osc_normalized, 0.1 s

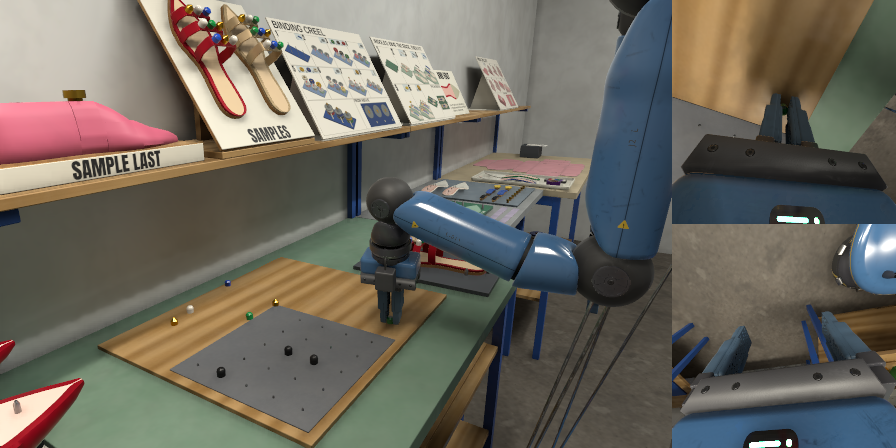R 101 -538 647, 0 0 -100, 0 100 0, 94. L 402 200 851, 4 -17 -98, -98 -21 0, 12. Base. Camera 82 894 1243, 51 -81 -28, -85 -53 0

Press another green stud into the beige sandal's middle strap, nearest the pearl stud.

[0.000, 0.000, 0.000, 0.000, 0.000, 0.000, -1.00, 0.017, -0.095, 0.048, 0.000, 0.000, -0.006, 1.00, 0.000, 0.000, 0.000]
